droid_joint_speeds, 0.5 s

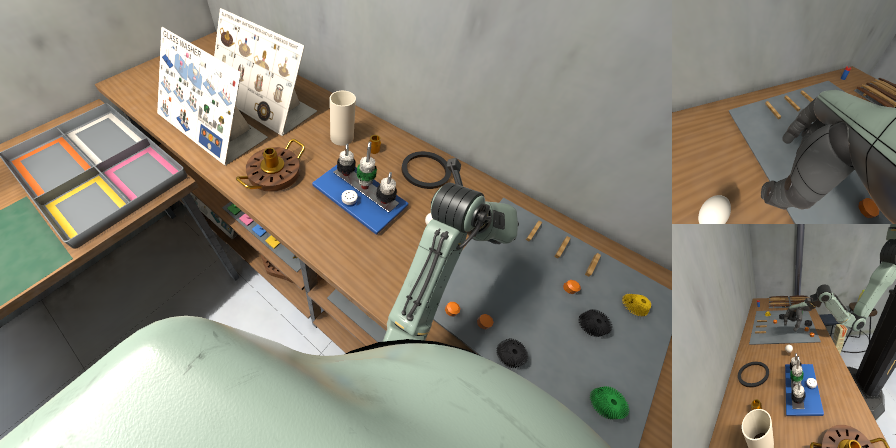R joints -16 13 122 -26 -99 65, 626 83 144, 33 26 -91, 60 -80 0, 42, tips 20 14 149, 20 98 150, 8 52 89, -13 48 80. Torso joints 658. Base. Camera 83 48 767, 42 38 -82, 67 -74 0

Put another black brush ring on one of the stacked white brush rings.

[0.56, -0.11, 0.01, 0.29, 0.21, -0.25, 0.61, 0.000, -0.003, 0.000, 0.000, 0.003, 0.000, 0.000, 0.000, 0.000, 0.000, 0.000, 0.000, 0.000, 0.000, 0.000, 0.000]
